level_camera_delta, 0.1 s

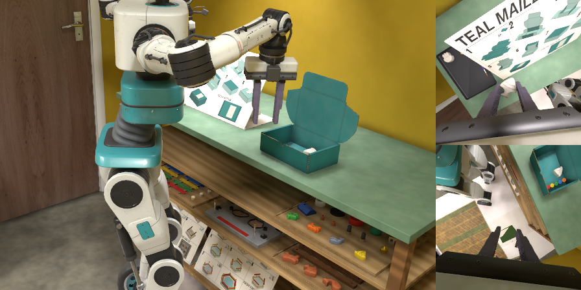R 145 462 1250, -1 100 9, 100 0 10, 43. L -117 517 2097, 3 100 1, 35 0 -94, 43. Base. Camera 722, 2 40 92, 100 -4 0

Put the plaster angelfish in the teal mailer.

R500500500500500500500 L544492448497495504494
